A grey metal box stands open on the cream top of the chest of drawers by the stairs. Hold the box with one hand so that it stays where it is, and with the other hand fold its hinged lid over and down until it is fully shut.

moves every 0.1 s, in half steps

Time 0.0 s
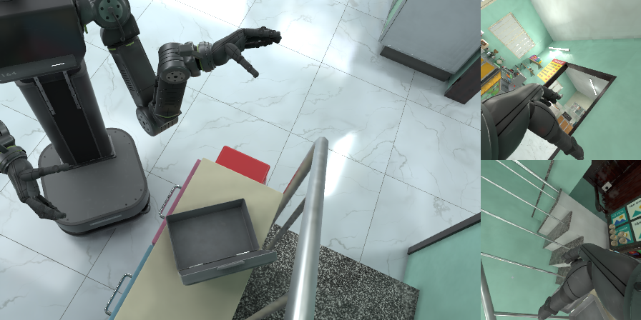C563 R437704331599491491495536407081t513490603i518589604m503589605r489590602l476588586e346756368 L538664398586487451456529415081t513510603i518411604m503411605r489410602l476412586e476751410

R499498501 L497498503r500501500
R502508506499500501500t500504501i500495501m500495500r500495500l500497502 L495506491504504499500t500494501i500506501m500506500r500506500l500504502
R509524510498500504500 L489520475513510497500t500489501i500511501m500511500r500511500l500508504e500520530
R520544517495500510500i500495501m500495500r500495500l500497502 L483538454523516493500t500487503i500507502m500505500r500506500l500505502e509534564
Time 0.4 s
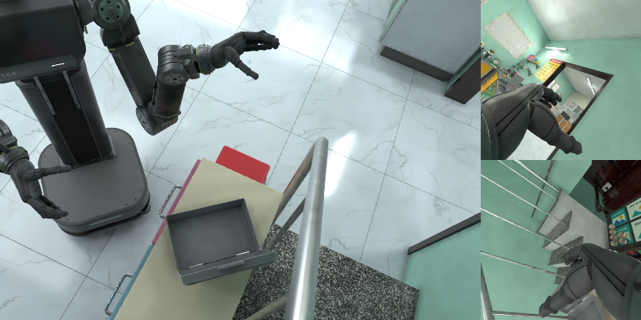C563 R438706332599492491494536407079t513493604i518584605m503585605r490585602l476585587e346757369 L537666396585488448454532417072t513503605i518419606m503418605r489418602l476417588e476752411

R528562523495500515500t500505501m500499500l500498501 L479554434533524492500t500498500i500501500r500501500l500498499e509542583
R538580528493498519500t500511502i500495501m500499500 L475570415542530490500t500499500i500502500m500503500r500503500l500499500e500544591
R543592531493498522500t500504501i500499500m500499500 L473584401549536489500t500488500i500507500m500505500l500503502e485542586
R548602533491498524500t500498499i500501499 L473594391554540489500t500501499i500499499m500502500r500502500l500499499
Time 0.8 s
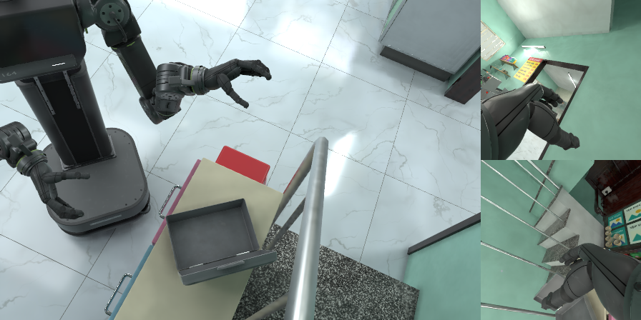C563 R444719336600503492491531405070t513500606i518581606m503584605r490584602l476584588e346760374 L533678381575498434444552436060t513495606i518423606m503421605r490421602l476418589e476759425

R548604533491498524500 L474598387557544486500t500497500i500501500m500502500r500501500l500501501
R548608533490498525500e511518533 L479602385560544487500t501485499i500508500m500506500l500502501
R548608530491498526500e512514529 L483604387560546487500t500503500i500501500m500501500
R549608528491498526500e517512525 L487606389560546487500t500506499
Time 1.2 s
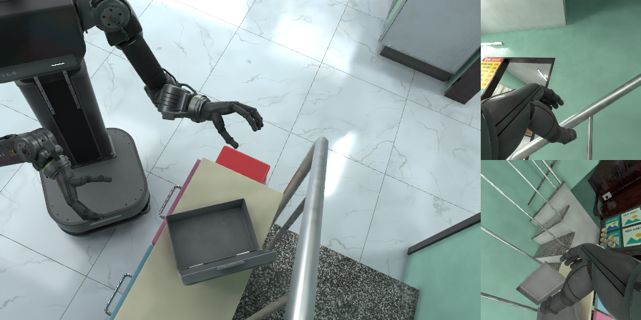C563 R452738341598516492488525404075t513495604i518583605m503583605r490584602l476584588e348763380 L529695362557517420438573471054t513491606i518426606m503424605r490421602l476420590e478762438

R549608526490498528500e524510524 L490606389560546487500
R548608524490498528500e527508521 L495608389562546485500
R548608521490498528500e533506519 L500610391562546485500i500499500
R547608520490498531500e536504516 L504612393565548485500
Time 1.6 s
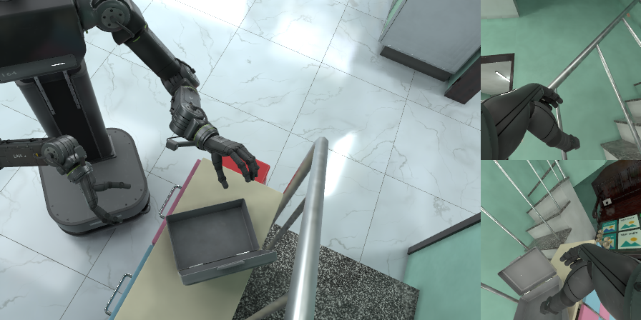C563 R461756344595531492486517402075t513495604i518583605m503583605r490584602l476584588e352764384 L528714343539542418442580513065t513499604i518422606m503422605r490421602l476420590e490756446

R547610517490498531500e542502514 L509612396565548485500
R547610514488498532500e546498513 L515614399565548485500
R547610511488498532500e552496510 L520616402565546485500
R544604507490498531500e553492509 L524610409560544487500
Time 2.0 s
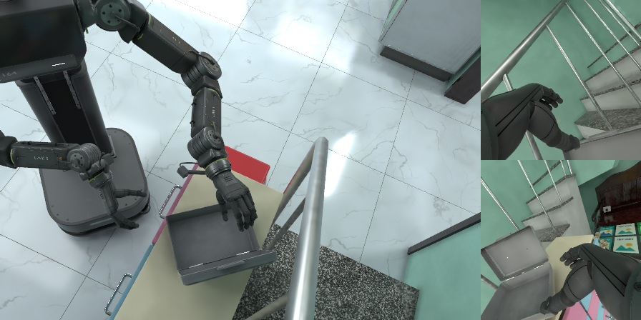C563 R469775346588546490485508401075t513495604i518583605m503583605r490584602l476584588e359764386 L529734325523567430458572555065t513499604i518422606m503422605r490421602l476420590e505741444

R539596505491498529500e554488500 L528600419556540488500
R532580503491498524500e546484486 L527580436547534490500
R523562501493500519500e538480474 L524560455536526492500
R513538499493500514500e527482473 L517534471523516493500
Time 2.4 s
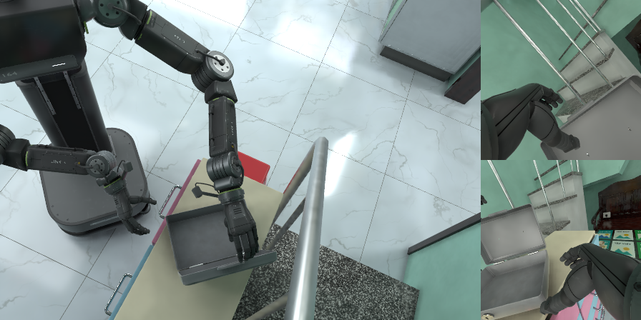C563 R475789346581557488485501401075t513495604i518583605m503583605r490584602l476584588e367762385 L533749315515582446474556578065t513499604i518422606m503422605r490421602l476420590e512727433

L509514486
L502502496506504498500
R500500503
hold
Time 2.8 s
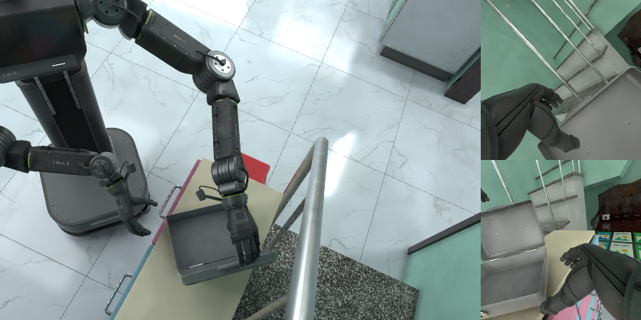C563 R475790346580559487485499401075t513495604i518583605m503583605r490584602l476584588e368761383 L534750314515584448476554581065t513499604i518422606m503422605r490421602l476420590e513723430

hold
L497498500
Re501492480
Re501484467
R503502500t500506500i500493500m500495500r500496500l500499501e507478459 L496502498
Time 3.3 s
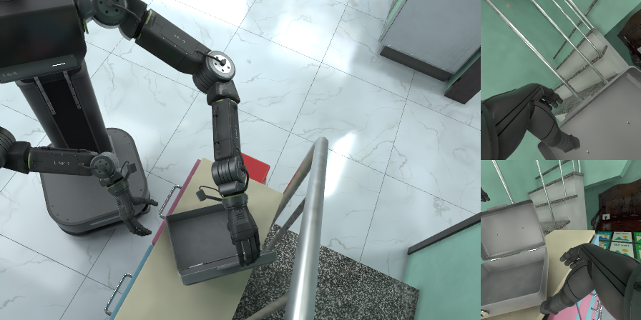C563 R475790347580559487485499401075t513495604i518583605m503583605r490584602l476584588e369760381 L535750314515584448476554581065t513499604i518422606m503422605r490421602l476420590e513723430

R516514497503500500500r500495500e526474466 L498512491
R532528493t500506500i500493500m500495500r500495500l500498501e546468473 L498526483
R546538491t500506500i500493500m500495500r500495500l500496502e565462483 L500542473
R552540492t500507500i500493500m500495500r500495500l500495502e574460490 L503552468
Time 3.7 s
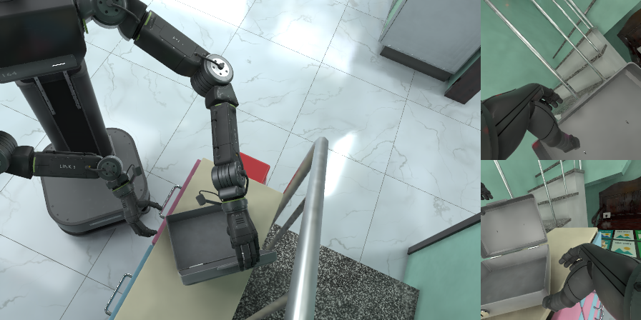C563 R480794346580559488485501401061t513502604i518575605m503578605r490578602l477581589e374756376 L535754311515584448476554581065t513499604i518422606m503422605r490421602l476420590e512724427

R546534491t500506500i500493500m500495500r500495500e571466504 L504556465
R537526494t500506500i500494500m500495500r500495500l500496501e560474514 L503550468
R526518496t500505500i500495500m500495500r500495500l500494501 L502540475500500500500
R516512500t500500501i500495500m500495500r500495500l500493501 L501526483
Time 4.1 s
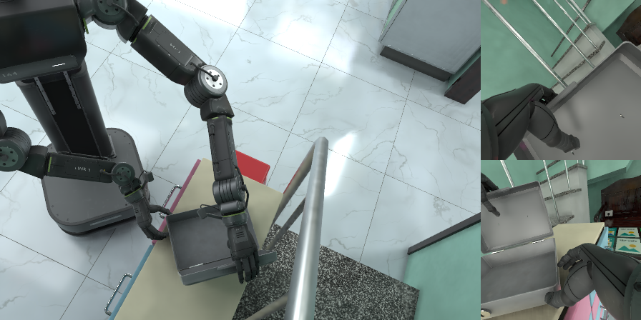C563 R487800344580559488485501401048t512508604i518567605m503571605r490572602l477574591e384751378 L536763306515584448476554581065t513499604i518422606m503422605r490421602l476420590e508726419

R508506501m500495500r500495500l500494500
Rt500499500i500495500m500495500r500495500l500495500
Rt500498500m500495500r500495500l500496500 L497500500
Rt500498499i500496500m500495500r500495500l500495500
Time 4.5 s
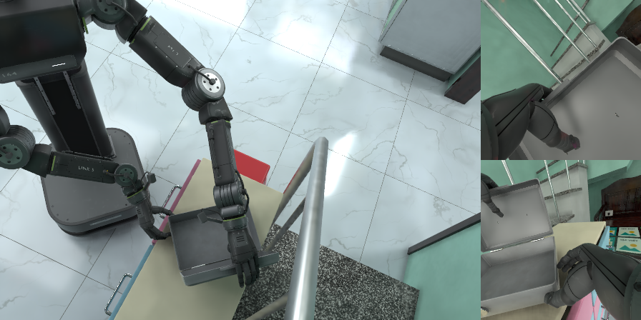C563 R488801344580559488485501401045t513507605i517564605m504565605r490566602l477567592e386750379 L536765304515584448476554581065t513499604i518422606m503422605r490421602l476420590e507725417

Rt500498500i500496500m500495500r500495500l500495500
Ri500496500m500495500r500495500l500495500
Ri500496500m500495500r500495500l500495500
Ri500495500m500495500r500495500l500495500
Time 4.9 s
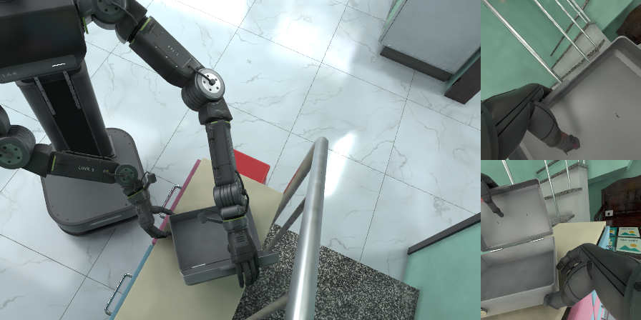C563 R488801344580559488485501401043t512505605i517562605m504559605r490560602l477561592e386750379 L536765304515584448476554581065t513499604i518422606m503422605r490421602l476420590e506726417

Ri500495500m500495500r500495500l500495500
Ri500495500m500495500r500495500l500495500 L496496504
Ri500494500m500495500r500495500l500495500 L493496507
Ri501494500m500495500r500495500l500495500 L493494507
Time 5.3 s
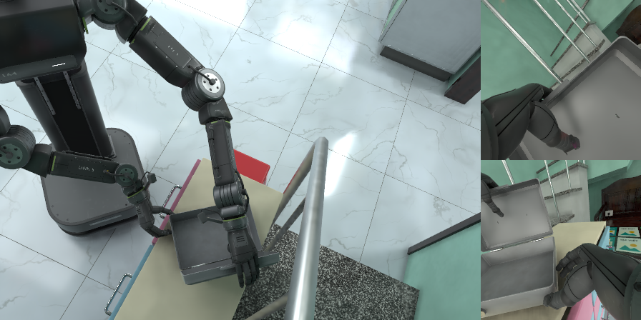C563 R488801344580559488485501401039t512504605i517558606m504553605r490554602l477555592e386750379 L536765304515584448476554581065t513499604i518422606m503422605r490421602l476420590e507726417

Ri501493500m500495500r500495500l500495500
Ri500492499m500495500r500495500l500495500
Ri500492499m500495500r500495500l500494500
Ri500491499m500495500r500495500l500494500
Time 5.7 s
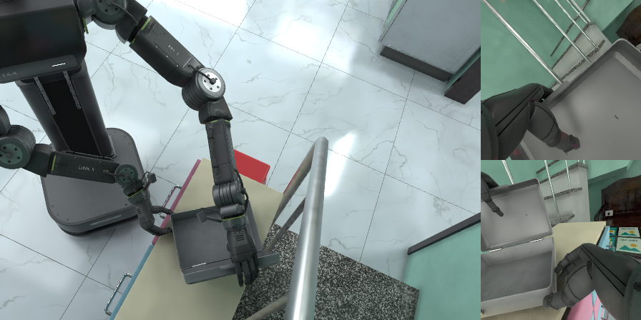C563 R488801344580559488485501401034t512503605i517552606m504547606r490548602l476548592e386750379 L536765305515584448476554581065t513499604i518422606m503422605r490421602l476420590e507726418

Rm500495500r500495500
Ri500492499 L495494510499502499500t500494500i500504500m500505500r500505500l500504502
Rm500499499r500496500l500498500 L496488525497504500500i500509500r500510500
Rt500505500i500497499r500496500l500497500 L493480546496506498500t500494500i500509500m500505500r500505500l500504501
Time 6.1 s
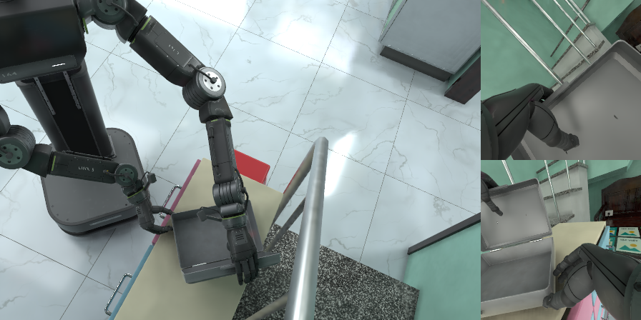C563 R488801344580559488485501401029t512502605i518546606m504542605r490542602l476544592e386750379 L536764306515584448477554581058t513496604i518426606m503426605r490426602l476423591e507726419

L487474570493506498500t500495500i500503500m500505500r500505500l500506501
Rt500507500i500497499m500499500r500497500l501497500 L482476591492506497500t500495500i500499500m500505500l500503500
L474482609490504498500t500498500i500501500m500500499r500504500l500501500
L469490619490502498500i500501500m500498500l500501500
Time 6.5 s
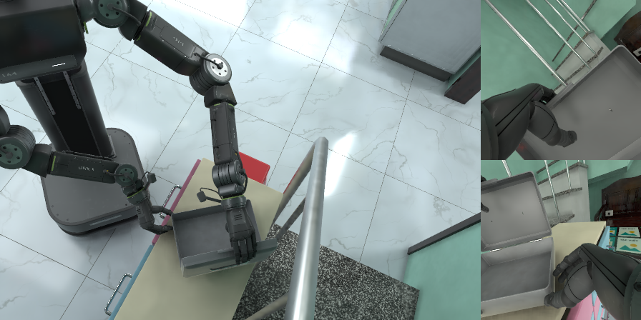C563 R488801344580559488485501401026t511505604i518546606m504542605r490539603l477541592e386750379 L534760319514582444480558579049t513490604i518428606m503430605r490431602l477426591e511729435

Rt501508500i500496499m500499500r500503499l500501500 L466500624487500498500t500498500i500504500m500499500r500504500l500502501
Rt501508500i500494499l500503500 L467514623487500498500m500501500r500501500
L470534617489500496500r500499500l500501500
Rt501507500 L472558607489500496500t500498500i500502500m500502500l500499500
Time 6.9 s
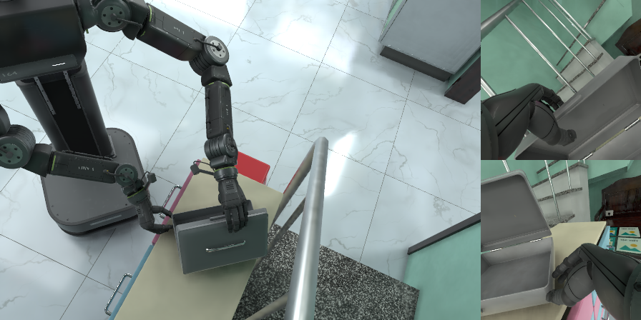C563 R488801344580559488485501401018t511511605i518542605m504541605r490541602l477543592e386750379 L529762338515578439481563575046t513489604i518432606m503430605r490433602l477428592e509736456

L474578595489500496500t500501500i500500499m500502500l500501500
Rt501506500 L478590581490500498500
L483594563492500497500t499500500i500499500l500503500
Rt501505500 L486588547493500498500l500501500
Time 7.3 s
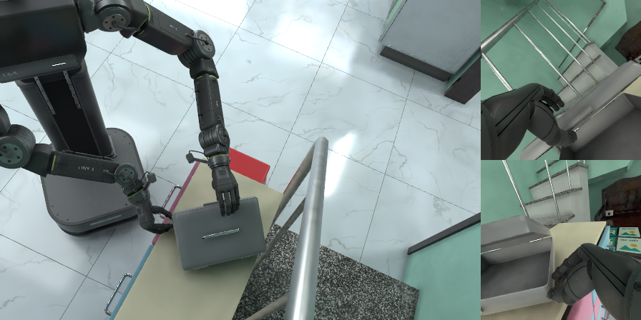C563 R488801344580559488485501401014t511514605i518540605m504541605r490542602l477543592e386750379 L525775352516574434482568571047t513491604i518432605m503431605r489431602l477429592e498746469

L488572538t499498500
L490554531496500498500
Rt501504499 L491540526t500497500
L494530521t500496500
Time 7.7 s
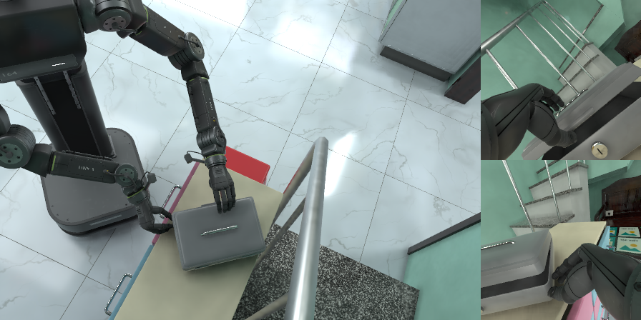C563 R488801344580559488485501401011t511516605i518540605m504541605r490542602l477543592e386750379 L524786357517572432483570570048t512492604i518432605m503431605r489431602l477429592e491751471

L493524517
L495518512t500496500
L495518510t500499500
L497516508t500501500
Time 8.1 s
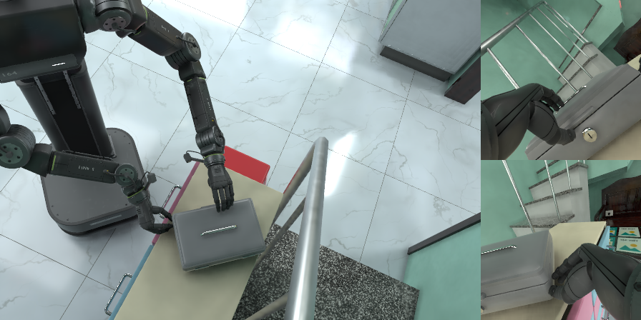C563 R488801344580559488485501401009t512519604i518540605m504541605r490542602l477543592e387750379 L524790359517571432483570569044t512488604i518432605m503431605r489431602l477429592e489753472

L495516507
L497514505
hold
L497506503
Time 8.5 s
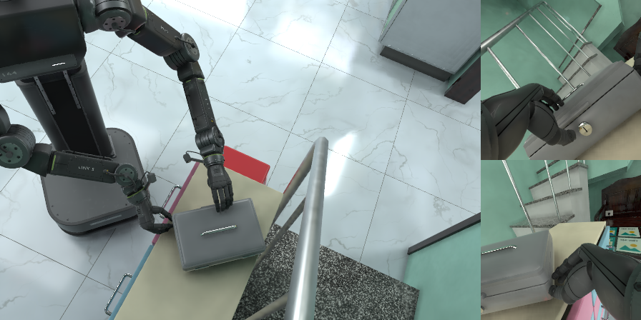C563 R488801344580559488485501401009t512519604i518540605m504541605r490542602l477543592e387750379 L523792360517571432483570569047t512489604i518430605m503430605r489431602l477429592e488754472

Li500502500m500503500
Li500503500
Li500504500m500504501
R497498500t501500500i500501500r500501501l500501500 L499502501t500504500i500501500m500501501r500497500l500497500
R486490502t501494502i500510503m499510503r499510503l498508502 L495494510t500510500i500494500m500495501r500491500l500492498
R471480504t501482502i501532504m499531504r499526505l496527501 L493482519t500515500i500486500m500487500r500487500l500489496
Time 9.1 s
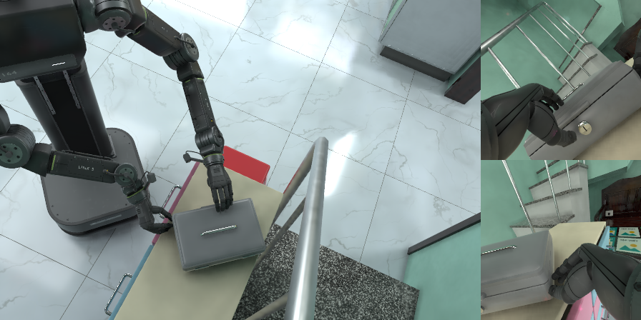C563 R488800344580559488485501401011t512518604i518540605m503543605r489544603l477545593e386750378 L523792360517571432483570569052t512493605i518428605m503428606r489428602l477426592e488754472

R448462508t501476500i501544501m500541501r500543500l498538496 L488460538t500517499i499483499m500480499r500483500l500488495
R427446514t500477498i500540497m501537498 L481440557t501513499i500489499r500489500l499490495
R405432520e392518454 L476424575i500494498m500493499r500493500
R392424523i499511497m500510498r501510497l503509496e385512455 L471416585r500497500
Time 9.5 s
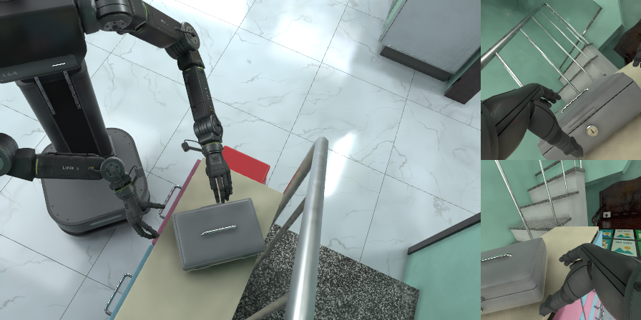C563 R478793346580559488484501401081t513492604i518585606m504586606r489585603l475582589e373754373 L521784368517572432483570570081t513509604i518412605m503409605r489412603l477414587e488749482

R391424525l502506497e390506461 L469416583t500501500i500499500
R396428525e400502471 L470420578
R414440520r500501500e418506489 L475434565
R432454517e436512506 L480450550
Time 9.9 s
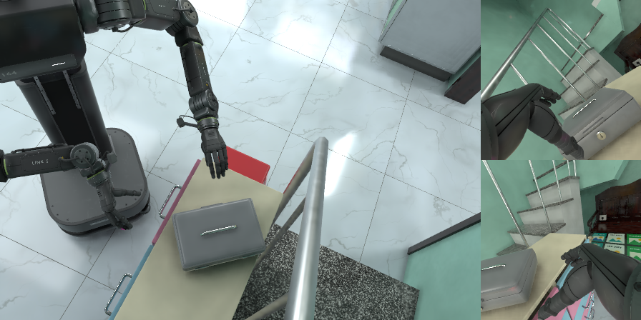C563 R461781350580559488485501401081t513490603i518589604m503589606r490590602l477588586e356755368 L517771381517572433483570570081t513510603i518411604m503410605r489410603l477415587e486740497

R458472510e461514513 L487468533
R478486506
hold
hold
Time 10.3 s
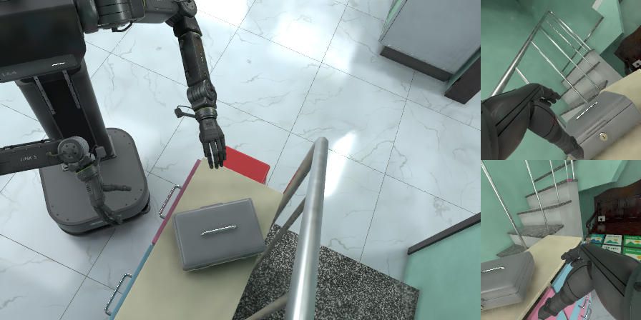C563 R456778351580559488485501401081t513490603i518589604m503589606r490590602l476588586e351757369 L515768385517572432483570570081t513510603i518411604m503410605r489410603l477415587e485737501

L497498500
hold
hold
hold
R496498501 L500498500
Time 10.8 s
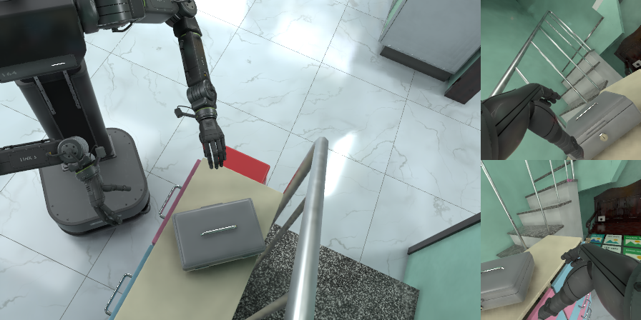C563 R456778351580559488485501401081t513490603i518589604m503589606r490590602l476588586e350757369 L515768385517572432483570570081t513510603i518411604m503410605r489410603l477415587e484737501

hold
hold
R496498501
hold
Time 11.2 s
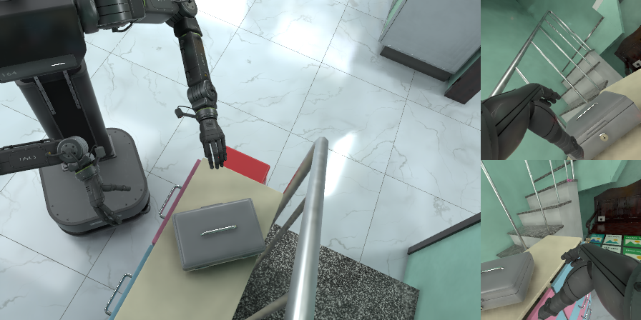C563 R456778351580559488485501401081t513490603i518589604m503589606r490590602l476588586e350757369 L516768385517572432483570570081t513510603i518411604m503410605r489410603l477415587e485737500

hold
hold
hold
hold
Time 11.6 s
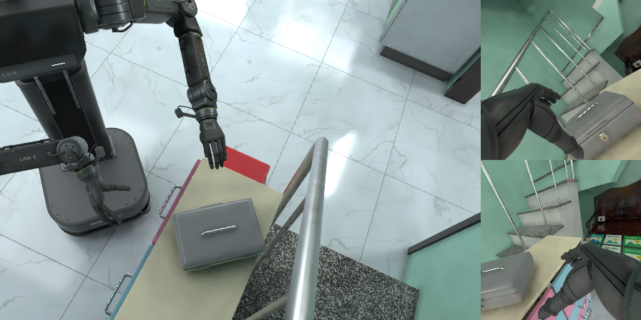C563 R456778351580559488485501401081t513490603i518589604m503589606r490590602l476588586e350757369 L516768385517572432483570570081t513510603i518411604m503410605r489410603l477415587e485737500

done
